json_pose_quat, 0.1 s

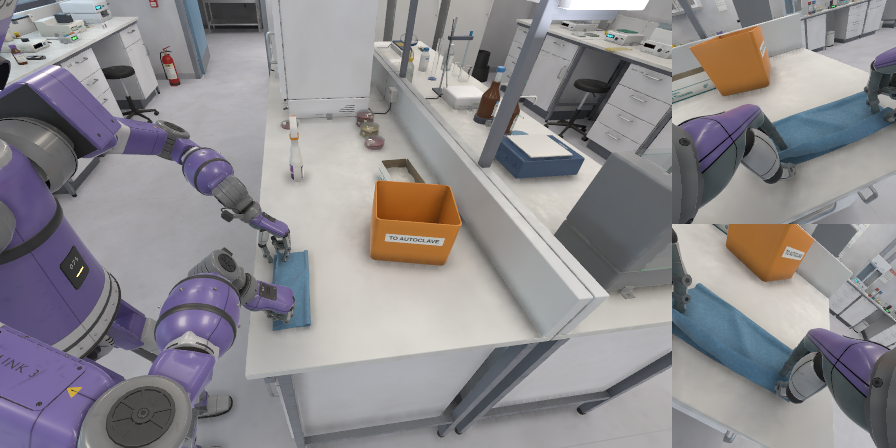R 403 -28 18, -2 0 -100, 100 0 -2, 0, tips 15 37 123, 16 61 125, 7 43 67, -10 41 60. L 396 157 17, -2 -35 -94, -100 1 2, 11, tips 15 -28 124, 15 -66 126, 7 -44 74, -10 -40 66. Camera 474 -427 673, 11 73 -68, 99 -13 2
{"right": {"position": [0.403, -0.028, 0.018], "rotation": [0.008, -0.707, -0.707, 0.007], "gripper": 0.000, "thumb": [0.015, 0.037, 0.123], "index": [0.016, 0.061, 0.125], "middle": [0.007, 0.043, 0.067], "ring": [-0.010, 0.041, 0.060]}, "left": {"position": [0.396, 0.157, 0.017], "rotation": [0.131, 0.694, -0.698, 0.117], "gripper": 0.011, "thumb": [0.015, -0.028, 0.124], "index": [0.015, -0.066, 0.126], "middle": [0.007, -0.044, 0.074], "ring": [-0.010, -0.040, 0.066]}}

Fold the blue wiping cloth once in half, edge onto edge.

{"right": {"position": [0.403, -0.027, 0.035], "gripper": 0.003, "thumb": [0.015, 0.036, 0.124], "index": [0.015, 0.062, 0.125], "middle": [0.007, 0.043, 0.069], "ring": [-0.010, 0.041, 0.061]}, "left": {"position": [0.397, 0.157, 0.034], "thumb": [0.015, -0.029, 0.125], "middle": [0.006, -0.044, 0.074], "ring": [-0.010, -0.040, 0.067]}}
